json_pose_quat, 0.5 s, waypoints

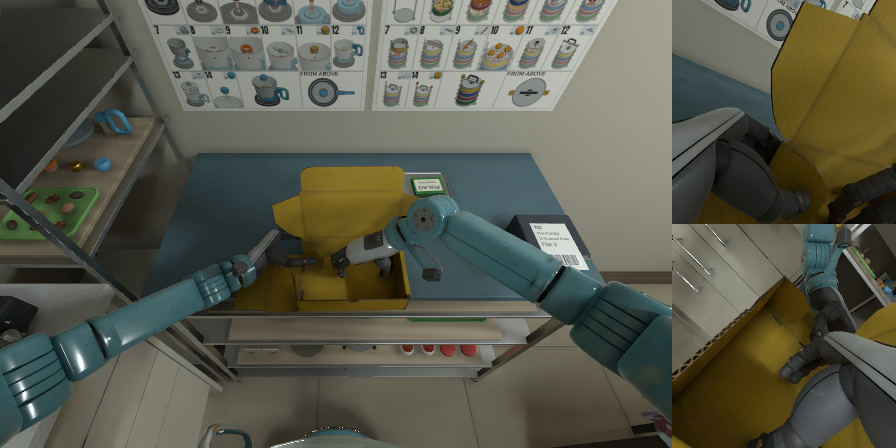R 457 -56 17, 7 0 -100, 5 100 1, 74, tips 15 2 125, 21 89 125, 4 94 126. L 500 55 33, 3 -95 -32, -100 -4 0, 28, tips 15 -24 124, 21 -67 125, 4 -68 126. Base. Head 0 52. Camera 116 0 622, 62 0 -79, 0 -100 0
{"right": {"position": [0.457, -0.056, 0.017], "rotation": [0.035, 0.026, 0.999, 0.002], "gripper": 0.074, "thumb": [0.015, 0.002, 0.125], "index": [0.021, 0.089, 0.125], "middle": [0.004, 0.094, 0.126]}, "left": {"position": [0.500, 0.055, 0.033], "rotation": [0.406, 0.584, -0.564, 0.420], "gripper": 0.028, "thumb": [0.015, -0.024, 0.124], "index": [0.021, -0.067, 0.125], "middle": [0.004, -0.068, 0.126]}, "base": [0.000, 0.000, 0.000], "head": [0.000, 0.908]}

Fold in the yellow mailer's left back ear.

{"right": {"position": [0.455, -0.058, 0.007], "rotation": [0.033, 0.025, 0.999, -0.006], "gripper": 0.079, "thumb": [0.015, 0.000, 0.125], "index": [0.021, 0.094, 0.125], "middle": [0.004, 0.093, 0.126]}, "left": {"position": [0.499, 0.035, 0.031], "rotation": [0.416, 0.575, -0.562, 0.425], "gripper": 0.018, "thumb": [0.016, -0.033, 0.122], "index": [0.021, -0.063, 0.124], "middle": [0.004, -0.064, 0.124]}, "head": [0.002, 0.908]}
